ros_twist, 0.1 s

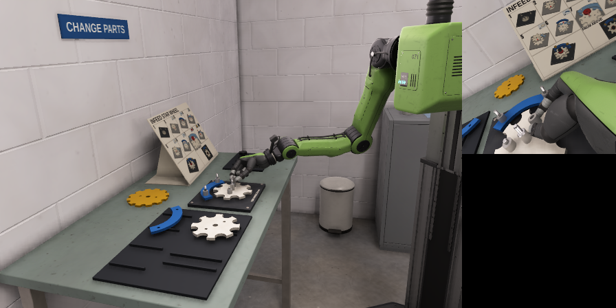R 585 -285 57, 73 45 -52, 51 -86 -3, 4, tips 16 34 124, 15 62 125, 7 45 66, -10 42 58. Base. Camera 866 895 512, -21 -93 -29, -97 24 -5

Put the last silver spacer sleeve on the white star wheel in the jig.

twist: {linear: {x: -0.005, y: 0.000, z: -0.023}, angular: {x: 0.00, y: 0.00, z: 0.00}}
gripper: {position: 0.000}
thumb: {thumb_x: 0.001, thumb_y: -0.021, thumb_z: 0.000}
index: {index_x: 0.000, index_y: 0.000, index_z: 0.000}
middle: {middle_x: 0.000, middle_y: 0.000, middle_z: 0.000}
ring: {ring_x: 0.000, ring_y: 0.000, ring_z: 0.000}
cmd_vel: {linear: {x: 0.000, y: 0.000}, angular: {z: 0.00}}
